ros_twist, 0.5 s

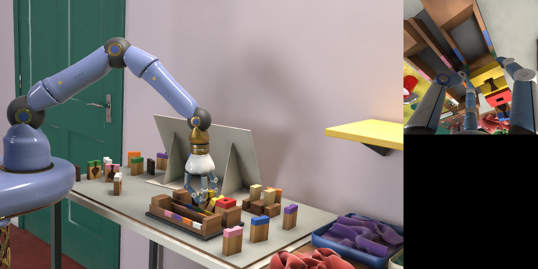R 412 -424 80, 4 -6 -100, 52 -85 7, 34, tips 0 -8 146, 51 30 148, -7 4 147. Base. Camera -631 -1349 574, 73 65 -20, 68 -74 6

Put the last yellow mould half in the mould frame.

twist: {linear: {x: 0.003, y: -0.009, z: -0.003}, angular: {x: -0.06, y: -0.03, z: 0.02}}
gripper: {position: 0.019}
thumb: {thumb_x: 0.000, thumb_y: 0.000, thumb_z: 0.000}
index: {index_x: 0.000, index_y: 0.000, index_z: 0.000}
middle: {middle_x: 0.000, middle_y: 0.000, middle_z: 0.000}
cmd_vel: {linear: {x: 0.000, y: 0.000}, angular: {z: 0.000}}
